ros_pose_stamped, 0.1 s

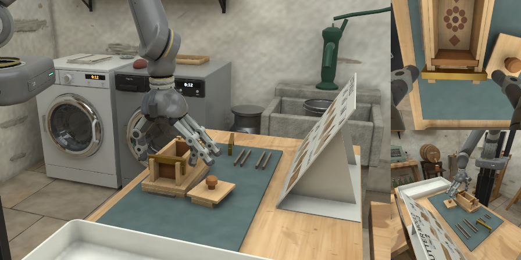R 494 -70 106, 4 0 -100, 94 -34 3, 114, tips 0 -70 176, 30 123 159, 0 67 178, -30 123 158. Base. Camera 570 -1037 502, 0 95 -32, 100 0 -1
pose: {position: {x: 0.4943, y: -0.0699, z: 0.1056}, orientation: {x: 0.819, y: 0.573, z: 0.015, w: 0.010}}
gripper: {position: 0.1137}
thumb: {thumb_x: 0.0000, thumb_y: -0.0696, thumb_z: 0.1759}
index: {index_x: 0.0303, index_y: 0.1229, index_z: 0.1585}
middle: {middle_x: 0.0000, middle_y: 0.0673, middle_z: 0.1781}
ring: {ring_x: -0.0303, ring_y: 0.1229, ring_z: 0.1582}
base: {forward: 0.0000, left: 0.0000, turn_left: 0.000}

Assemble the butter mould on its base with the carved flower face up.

pose: {position: {x: 0.4951, y: -0.0686, z: 0.1225}, orientation: {x: 0.822, y: 0.569, z: 0.015, w: 0.011}}
gripper: {position: 0.1151}
thumb: {thumb_x: 0.0000, thumb_y: -0.0707, thumb_z: 0.1760}
index: {index_x: 0.0303, index_y: 0.1240, index_z: 0.1575}
middle: {middle_x: 0.0000, middle_y: 0.0678, middle_z: 0.1780}
ring: {ring_x: -0.0303, ring_y: 0.1241, ring_z: 0.1572}
base: {forward: 0.0001, left: 0.0000, turn_left: 0.000}
